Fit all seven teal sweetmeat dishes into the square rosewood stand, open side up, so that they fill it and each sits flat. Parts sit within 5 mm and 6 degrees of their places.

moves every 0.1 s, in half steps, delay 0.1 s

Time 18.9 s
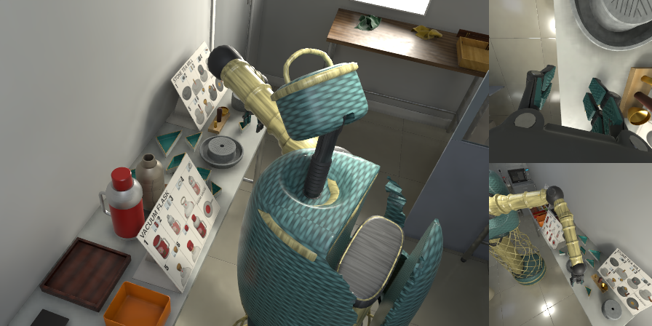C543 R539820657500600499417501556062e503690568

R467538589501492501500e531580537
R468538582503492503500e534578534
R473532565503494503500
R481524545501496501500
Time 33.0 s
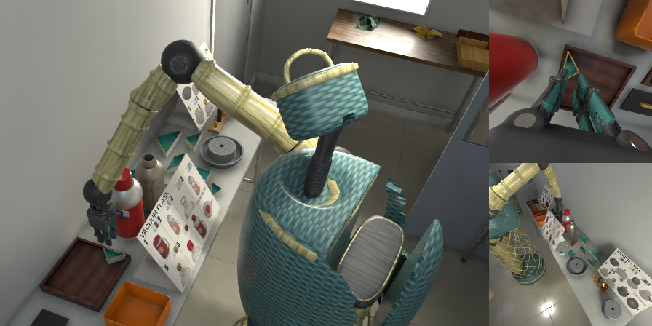C543 R410801471499600500467500405018e476647504

R500398500e545442519
R502396507e549444526
R507400520499498499500e554446536
R509398546499492499500e563450552
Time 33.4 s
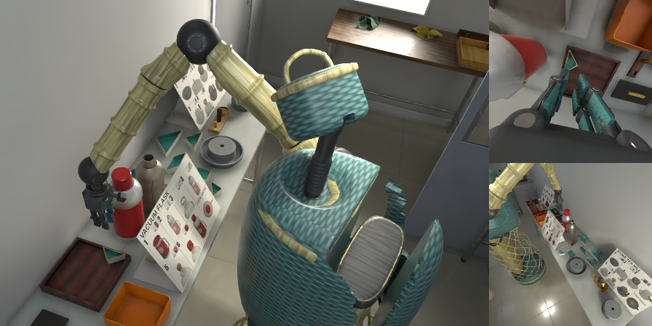C543 R411779473499600500468500405018e486634509

R513400572500488500500e573456569
R519412595500486500500e576468583
R525428612500484497500e576480588
R527456619500484497500e568496589
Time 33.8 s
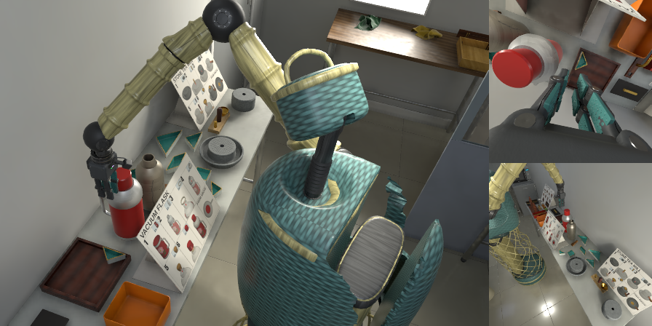C543 R415759492499600500478500402018e503627526

R528484620501484499500e559510584
R528498620501484499500
R527500619500482500500
R528502620500482500500e556522575
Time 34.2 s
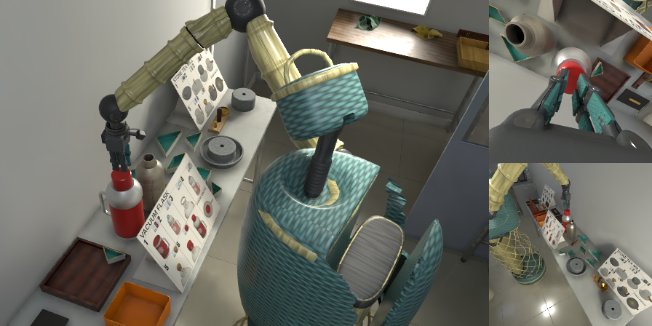C543 R421757518499600500491499400018e516629543

R532502619501484499500e556526572
R532502619501484499500e557526565
R532500616501484499500e557526560
R531498615501484499500e556526557
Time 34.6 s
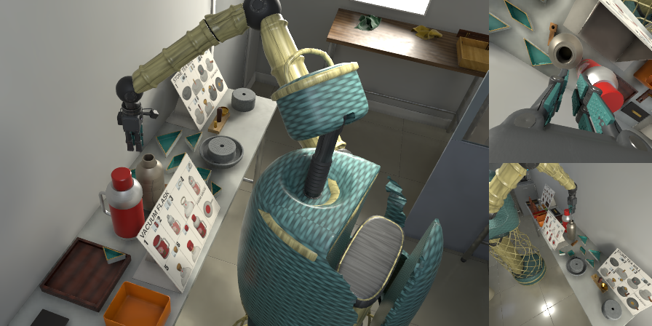C543 R428758543499600499503499400018e529635558

R531500615501484501500e555528553
R532506616503484500500e553532548
R534514617501484499500
R535536616501482499500
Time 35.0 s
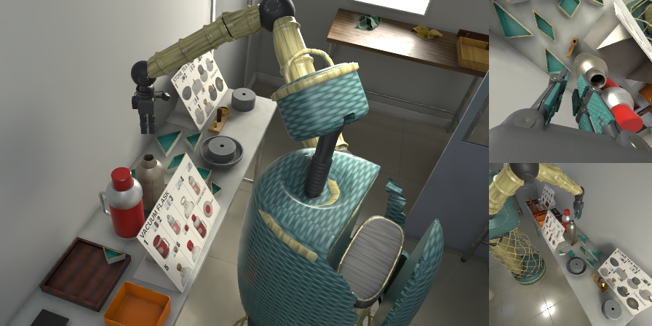C543 R435759569500600499515500401018e541643570

R536560614500482500500e532554548
R538582613501484501500e526566548
R538594613501484501500e521574546
R539600614503484500500e518578543
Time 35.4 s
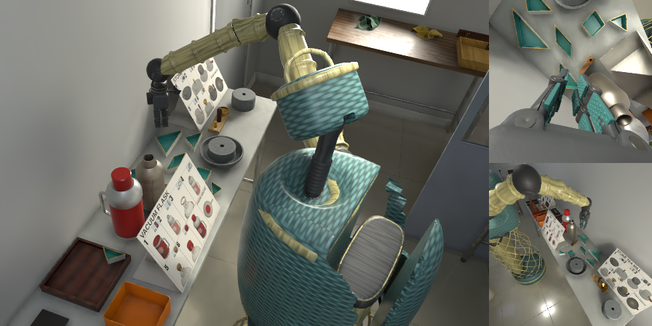C543 R444775594500600499528499404018e547657580

R539600614503484500500e513580539
R541602613501484501500e512582535
R543602613501484501500e510588534
R545600611503484500500e510586528
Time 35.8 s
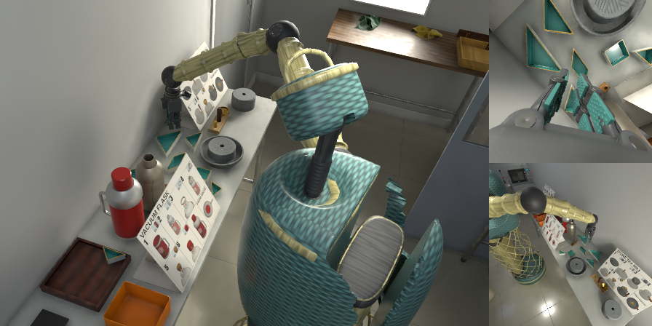C543 R453797619500600499540499408018e550675588

R543600610503484500500
R543600604501484501500
R541598597501486501500
R532588575503490503500
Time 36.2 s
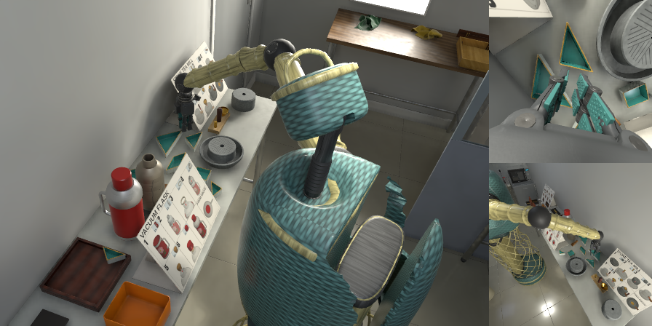C543 R463819642501600499550498413018e550695592

R524576554e495570506
R511548526504498501500
R503524508
R496504499501500501500
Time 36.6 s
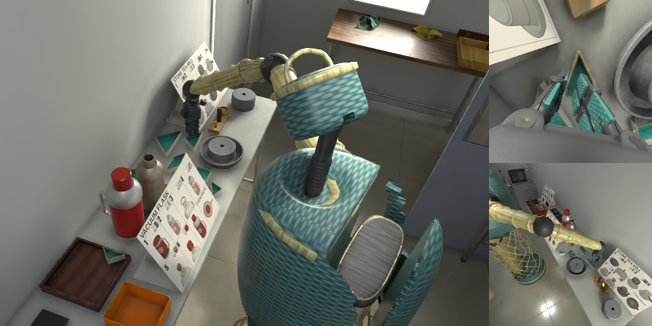C543 R467831650500600500552500415018e549705593

hold
hold
hold
hold
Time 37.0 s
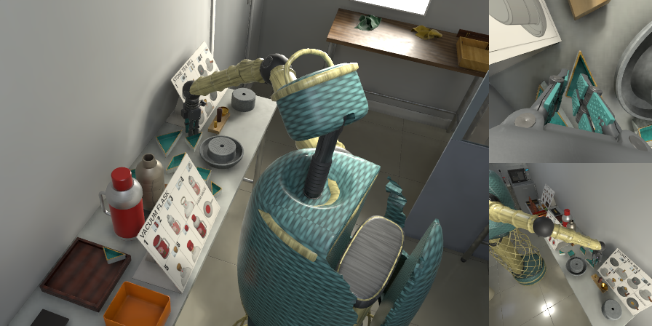C543 R467831650500600500552500415018e549705593

hold
R498498496
R498498496
R497498497
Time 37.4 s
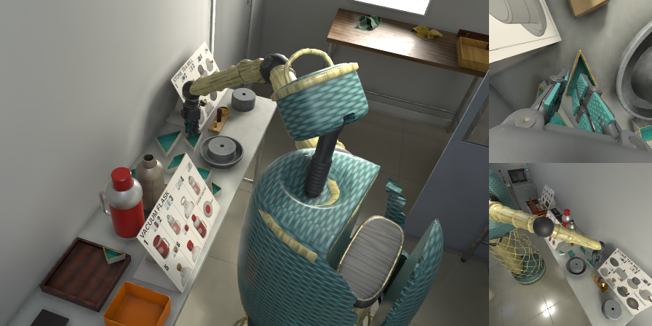C543 R467831649500600500552500415018e548705593

hold
hold
hold
R501504499
R501512499
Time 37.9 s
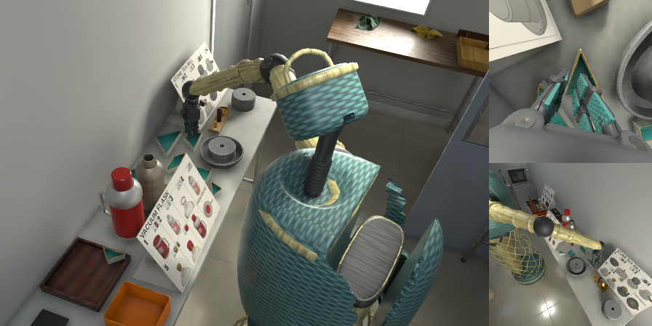C543 R467831649500600500552500415018e548705593

R501520499
R500524500
R500522500
R499516499
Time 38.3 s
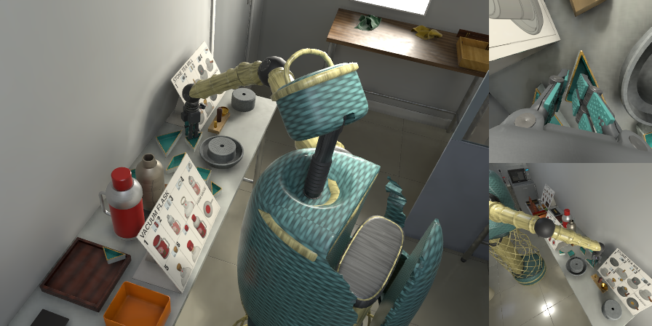C543 R467836650500600500552500415018e547709592

R500508497
hold
hold
R501498499500500500481
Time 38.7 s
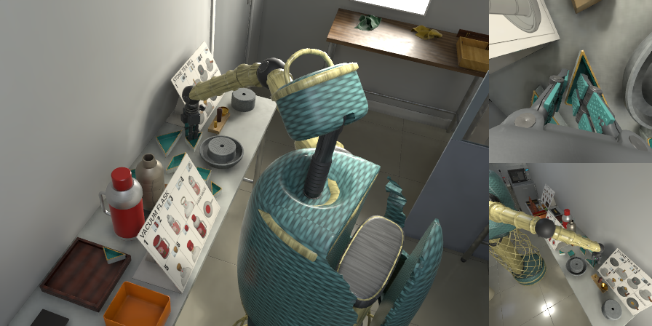C543 R467837649500600500552500415018e546709592

R501500499
hold
hold
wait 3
R499492499
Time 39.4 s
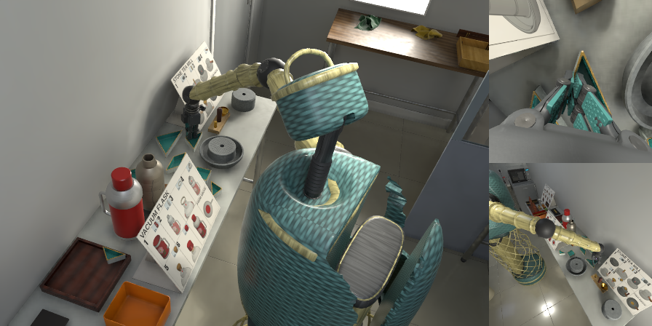C543 R467838649500600500552500415003e546709592

R497480497
R490452488
R480426471
R465402446500502500500e507428498
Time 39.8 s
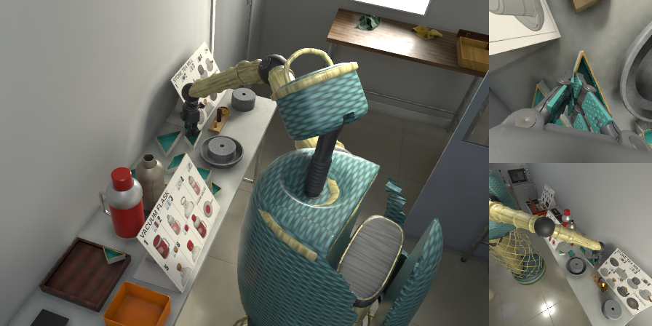C543 R465829647499600500552500415003e548702592

R453394424499504499500e504422493
R450394406499508499500e498414487
R451396393499512499500e498410482
R459396384499514499500e499408477
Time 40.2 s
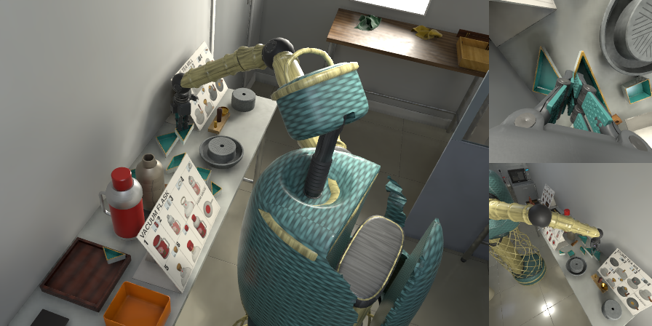C543 R455807629499600501547501412003e549683590

R467396378499514499500e502408474
R476394378499514499500e503410473
R479394378499514499500e506412470
R484396378497514497500
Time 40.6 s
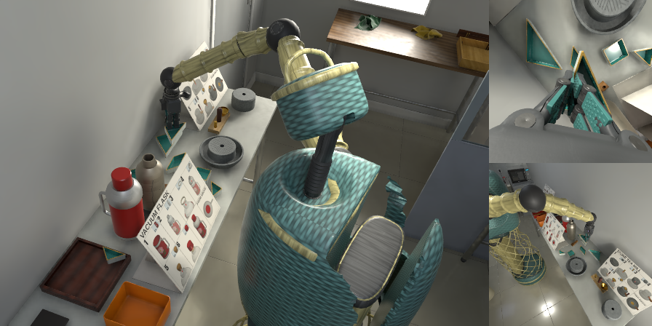C543 R449785603499600501538501407003e550663584

R490398377497514497500
R494402376497514500500e510422463
R497414376497514500500e507430463
R499442377497514497500e494442462
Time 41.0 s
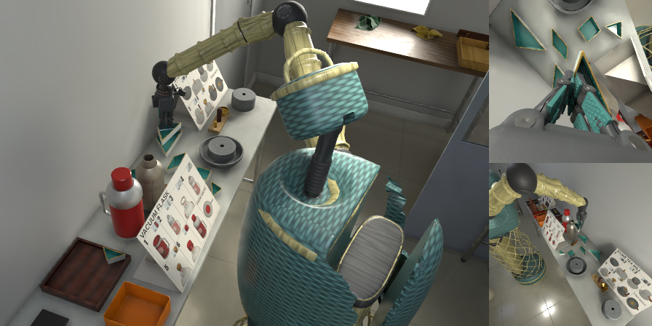C543 R447765577499600500528501404003e551646575

R497470378497514497500e478452461
R496490377499514499500e471458460
R497496376497514500500e464460459
R499496377497514500500e460462455
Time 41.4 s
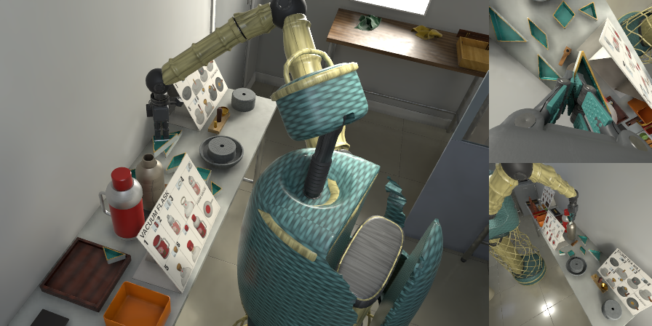C543 R447761551500600500518500402003e545636566

R496496377499514499500e454464450
R491498376499514499500e449466446
R487498377497514500500e446468443
R480498379497514500500e440472438
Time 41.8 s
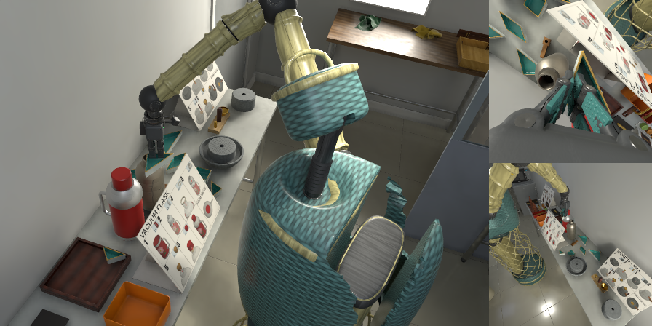C543 R445761525500600500507499400003e534628554

R475500379499514501500e435476432
R465500381500514500500e430484431
R454502387497512500500e426492430
R439512398497512500500e419504432
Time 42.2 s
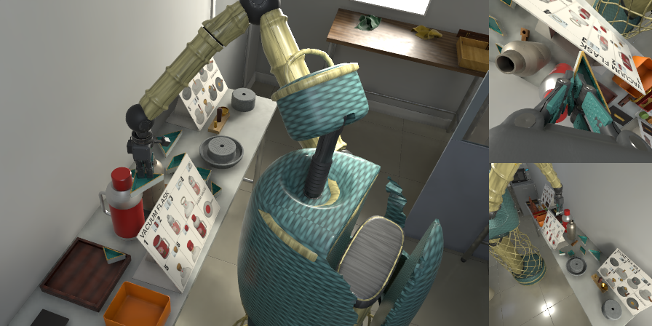C543 R438761500500600500497500400003e519623539

R424524412499514501500e411520435
R406548428499514501500e401544439
R394572444499514501500e393568446
R385590460499514501500
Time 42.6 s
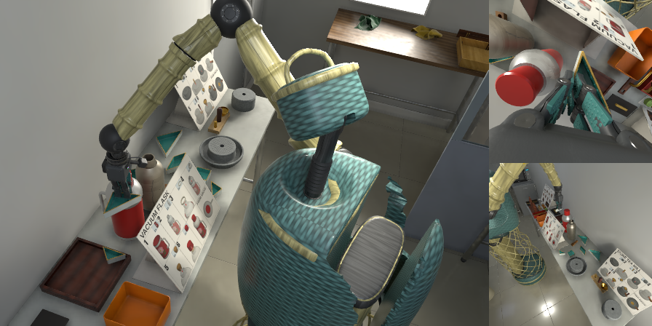C543 R419771485501600499487499401003e497632526

R381598476499514501500
R383600488497514503500
R391600498499514504500e420612475
R411602506499514504500e432608479
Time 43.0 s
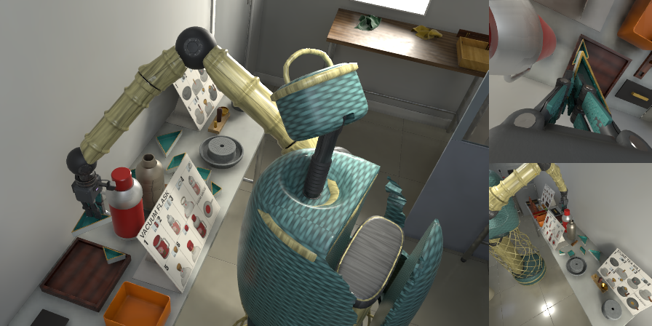C543 R394792482501600498477498403003e477655518

R435604506500514503500e447600481
R463604505502510504500
R485600505502508504500
R494588500
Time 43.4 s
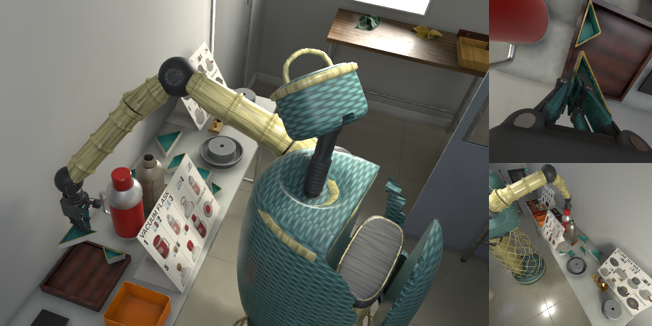C543 R385814483500600498469498405003e467674514

R497572503
R499550501
R499526501e494524503
R500508500
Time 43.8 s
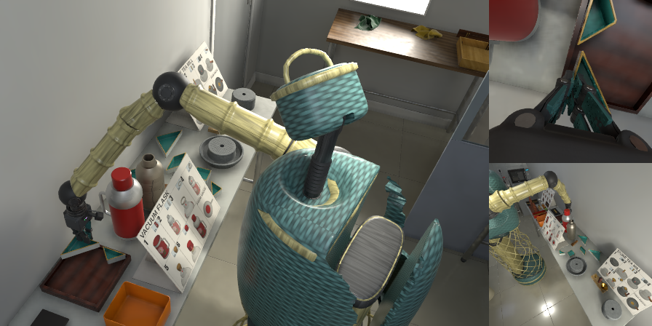C543 R384826483499600498468498405003e464683513

hold
hold
hold
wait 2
R503500500
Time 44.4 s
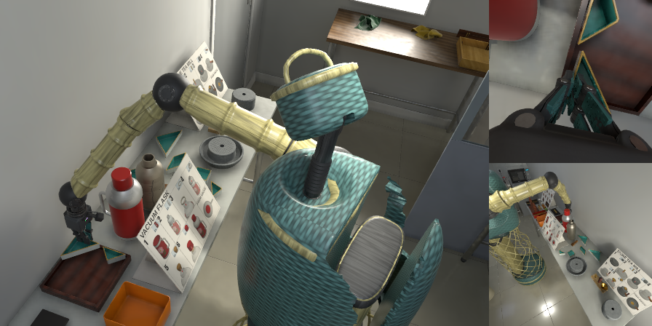C543 R384826483499600499469498405003e464683513

R504500501
hold
hold
hold
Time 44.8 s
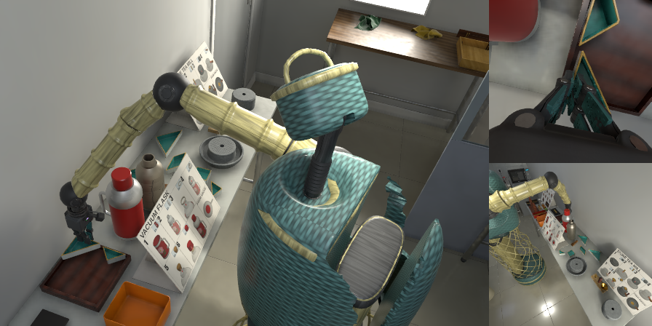C543 R385826483499600499468498405003e465683514

R500488500
R500478500
R499476504
R497482506
R497494506
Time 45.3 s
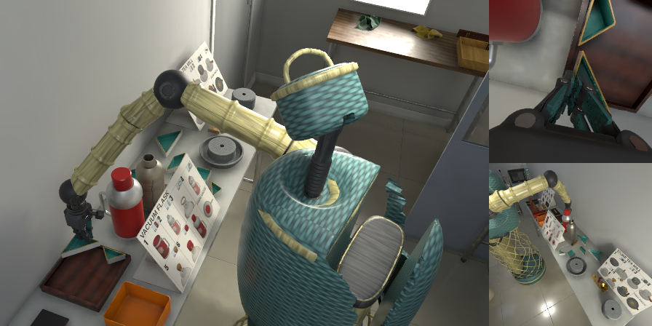C543 R385823484499600499468498405003e466680514

R499508501
R500510500500502500500
hold
hold
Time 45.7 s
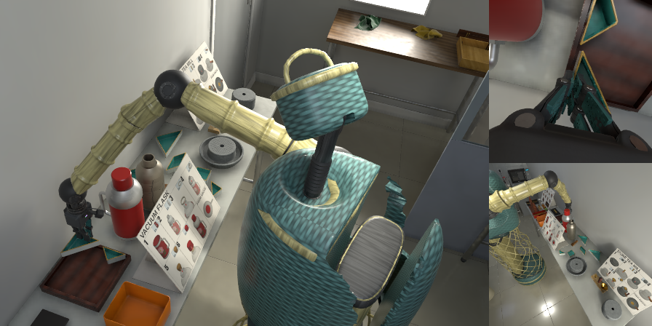C543 R385824484499600498468498405003e465681514

hold
hold
R500502500
R500506500
